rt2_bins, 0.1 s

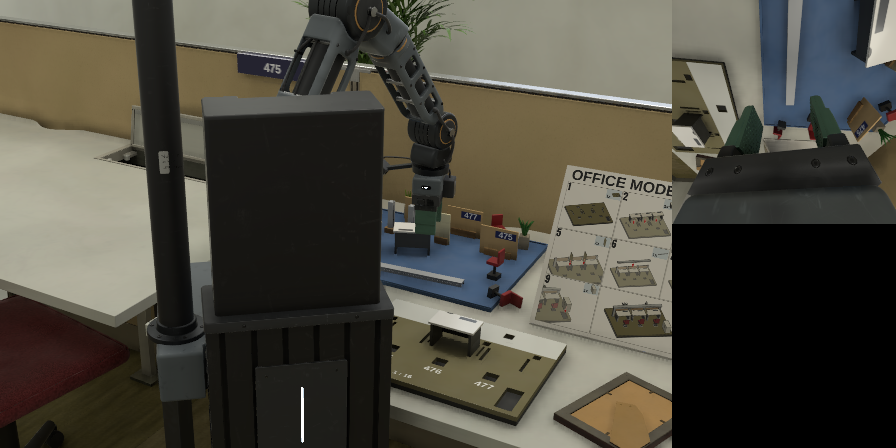R 289 -319 138, -1 0 -100, 91 -42 -1, 60. Base. Camera -1267 136 812, 91 -16 -39, -17 -99 0

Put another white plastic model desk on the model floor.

0 149 127 126 128 128 134 92 128 128 128
